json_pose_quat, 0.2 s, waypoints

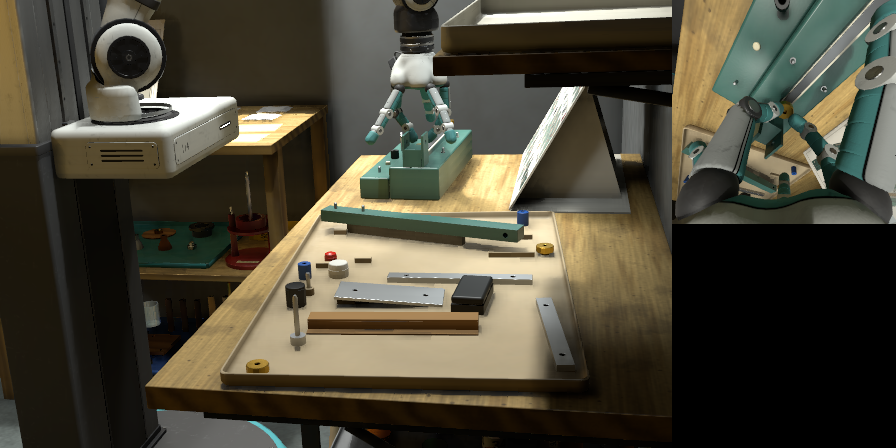R 502 228 104, 0 0 -100, 94 -33 0, 81, tips 0 -14 146, 110 -36 131, 8 11 146, -68 95 129, -112 -36 130. Base. Camera 764 -1410 438, -24 93 -29, 97 24 -6
{"arm": {"position": [0.502, 0.228, 0.104], "rotation": [0.002, 0.816, 0.578, 0.002], "gripper": 0.081, "thumb": [0.000, -0.014, 0.146], "index": [0.110, -0.036, 0.131], "middle": [0.008, 0.011, 0.146], "ring": [-0.068, 0.095, 0.129], "little": [-0.112, -0.036, 0.130]}, "base": [0.000, 0.000, 0.000]}

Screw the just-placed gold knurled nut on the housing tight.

{"arm": {"position": [0.503, 0.228, 0.102], "rotation": [0.001, 0.668, 0.744, 0.001], "index": [0.110, -0.037, 0.132], "ring": [-0.069, 0.095, 0.129], "little": [-0.113, -0.036, 0.129]}}
